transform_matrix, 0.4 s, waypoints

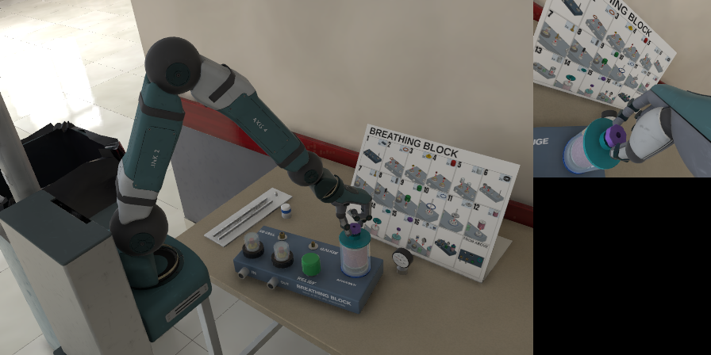R 475 -230 182, 0 -1 -100, 86 -51 1, 12, tips 5 27 125, 22 65 125, 7 44 69. Base. Camera -354 -816 996, 58 61 -54, 66 -74 -12
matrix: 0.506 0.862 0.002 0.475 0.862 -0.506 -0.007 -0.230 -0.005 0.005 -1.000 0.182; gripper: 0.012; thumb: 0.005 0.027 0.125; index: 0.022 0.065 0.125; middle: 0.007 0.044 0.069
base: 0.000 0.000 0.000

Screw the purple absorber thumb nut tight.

matrix: 0.508 0.861 0.001 0.474 0.861 -0.508 -0.008 -0.230 -0.006 0.005 -1.000 0.182; gripper: 0.014; thumb: 0.016 0.024 0.125; index: 0.014 0.069 0.125; middle: 0.007 0.044 0.070
